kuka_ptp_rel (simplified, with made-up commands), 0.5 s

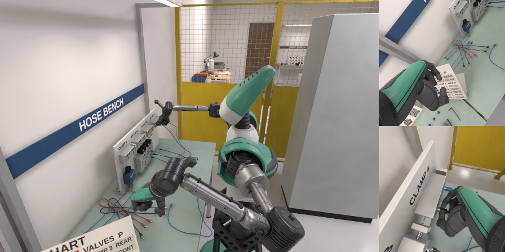R joints 84 63 -77 79 -126 77 -56, 615 -477 231, 53 21 -82, -3 -96 -27, 0, tips 16 36 106, 19 57 109, 7 45 63, -10 43 56, -22 41 51. L joints 103 115 -68 111 114 -88 -23, 291 482 380, 0 0 -100, -91 42 0, 10, tips 17 -29 107, 18 -65 108, 6 -44 74, -10 -40 66, -21 -39 60. Torso joints 335. Base. Camera 77 950 886, 18 -90 -40, -98 -20 -1

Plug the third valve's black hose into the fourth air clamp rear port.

R: PTP_REL {A1 -0.04, A2 -0.19, A3 -0.03, A4 -0.38, A5 0.00, A6 -0.17, A7 -0.12}
R: GRIP(11.3)
R: SET_thumb({thumb_x -0.7, thumb_y -14.0, thumb_z 3.7})
R: SET_index({index_x -2.2, index_y 15.8, index_z 3.4})
R: SET_middle({middle_x 0.0, middle_y -0.5, middle_z 3.1})
R: SET_ring({ring_x 0.1, ring_y 0.2, ring_z 1.9})
R: SET_little({little_x -0.3, little_y 0.0, little_z 2.0})
L: PTP_REL {A1 -0.02, A2 -0.08, A3 0.02, A4 0.01, A5 -0.03, A6 0.00, A7 0.07}
L: GRIP(9.7)
